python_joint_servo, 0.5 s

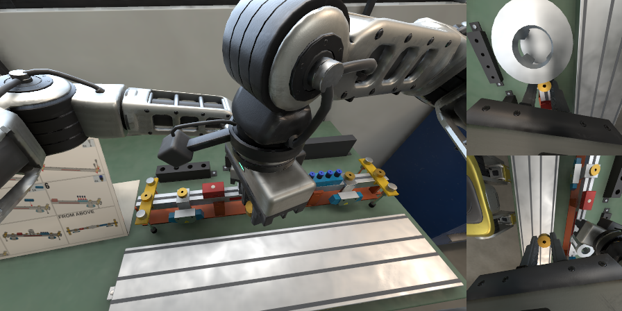R joints 96 25 -75 133 -75 99 6, 247 -56 262, 1 0 -100, 97 25 1, 23. L joints 89 1 -101 87 -90 79 155, 389 -72 114, 0 0 -100, -94 35 0, 25. Torso joints 454. Base. Head -7 46. Camera 120 -10 508, 69 -8 -72, -12 -99 0
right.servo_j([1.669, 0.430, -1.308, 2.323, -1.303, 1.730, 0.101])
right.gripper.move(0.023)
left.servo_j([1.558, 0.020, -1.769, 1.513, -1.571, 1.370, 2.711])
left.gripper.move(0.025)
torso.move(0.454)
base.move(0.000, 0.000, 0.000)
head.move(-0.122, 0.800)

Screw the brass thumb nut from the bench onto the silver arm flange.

right.gripper.move(0.001)
left.servo_j([1.556, 0.020, -1.766, 1.513, -1.572, 1.373, 2.191])
left.gripper.move(0.000)
